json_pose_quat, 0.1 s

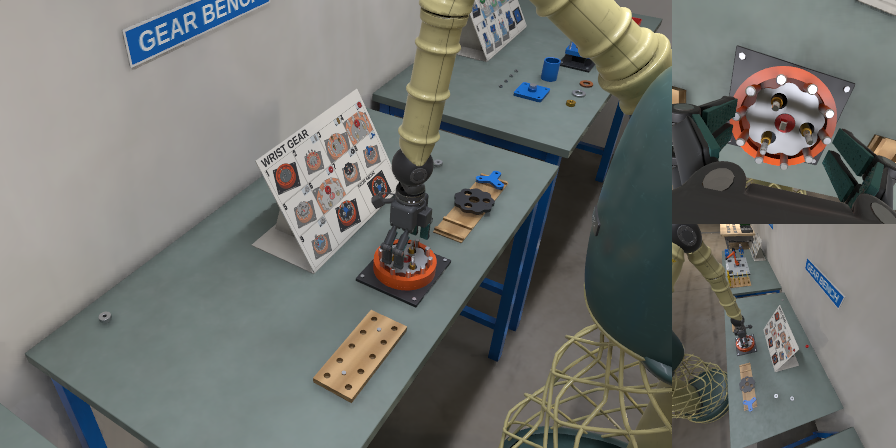R 548 -138 69, 0 0 -100, -36 -93 0, 112. Base. Camera 455 971 1019, 18 -76 -62, -98 -22 -1
{"arm": {"position": [0.548, -0.138, 0.069], "rotation": [0.000, -0.983, 0.183, 0.002], "gripper": 0.112}, "base": [0.000, 0.000, 0.000]}

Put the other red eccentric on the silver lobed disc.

{"arm": {"position": [0.548, -0.139, 0.101], "gripper": 0.105}}
